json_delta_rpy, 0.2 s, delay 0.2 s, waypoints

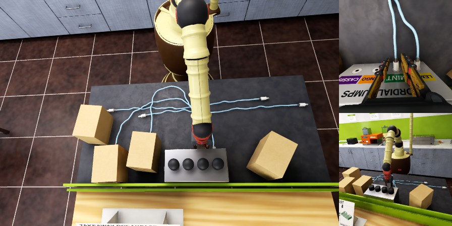R 720 -93 61, 5 -1 -100, 22 98 0, 36. Base. Camera 940 -187 1148, -38 -2 -93, 22 97 -11

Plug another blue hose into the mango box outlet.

{"arm": {"position": {"x": -33.0, "y": -13.6, "z": 54.1}, "rotation": {"roll": -0.1, "pitch": -0.1, "yaw": 0.6}}, "base": {"forward": 0.7, "left": 0.4, "turn_left": 0.0}}
